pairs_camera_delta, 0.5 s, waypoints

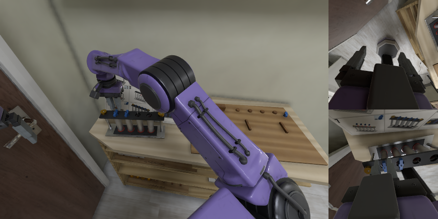R -224 -14 633, 0 72 69, 100 3 -4, 22. L -412 98 362, 0 73 69, 83 -38 41, 94. Base. Head -34 43. Camera 1426, 0 -73 -69

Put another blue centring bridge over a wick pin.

R: position x=+71 y=-44 z=-46 rotation rx=-0.4 ry=+4.6 rz=+4.4 | L: position x=+0 y=+0 z=+0 | base forward=+0 left=+0 turn_left=+0.0
